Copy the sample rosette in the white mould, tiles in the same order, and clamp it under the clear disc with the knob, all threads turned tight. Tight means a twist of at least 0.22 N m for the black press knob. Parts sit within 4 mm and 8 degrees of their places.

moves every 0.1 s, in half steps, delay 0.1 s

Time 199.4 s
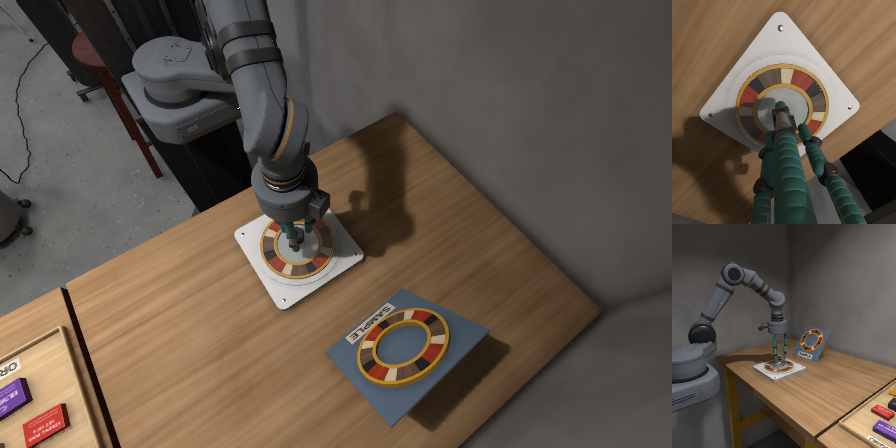C563 R480655322500600500426500432041e462550369

R498500499500392500500
R500500500500392500500
R500500500502394501500e501500498
R500500500499394502500
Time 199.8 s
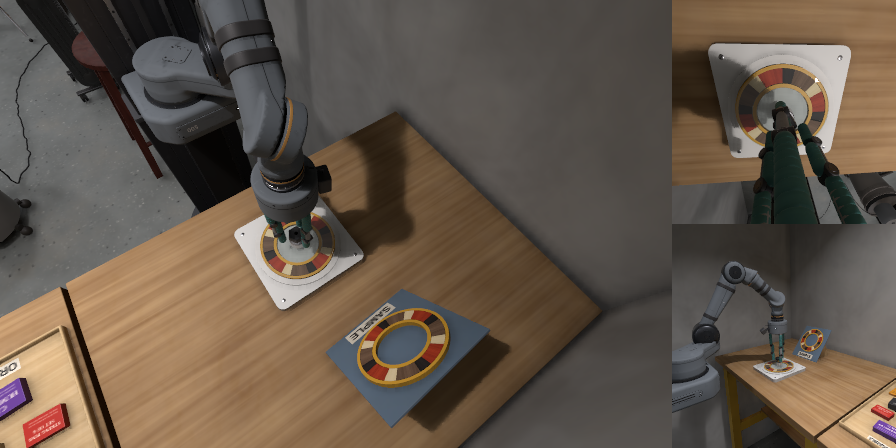C563 R480655322500600500499500400041e461549367

R502500501500392500500
R500500500500392500500
R499502497500402500481
R500502500500440500500
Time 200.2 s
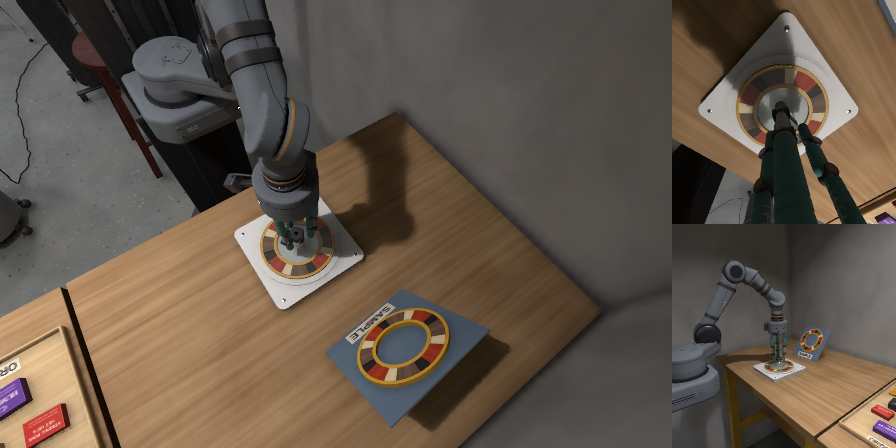C563 R480655321500600500571500430041e461548366

hold
R500500500500498500500
hold
R500500500
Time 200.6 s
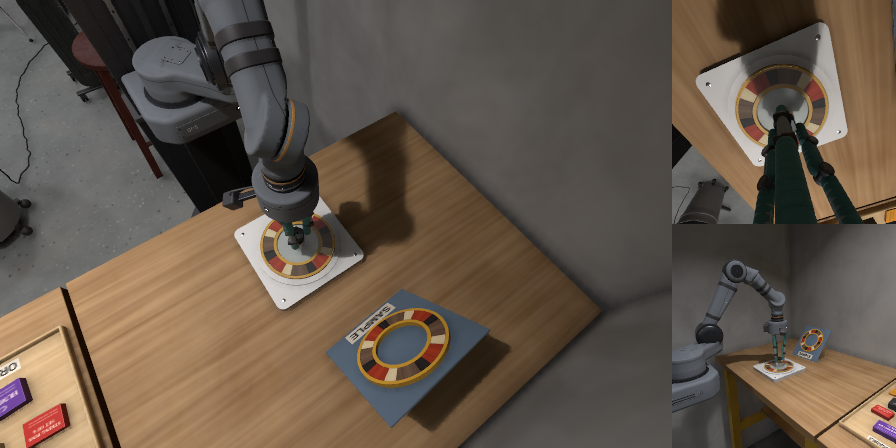C563 R480655322500600500583500444030e460548366

hold
R500500500500500500490
hold
hold
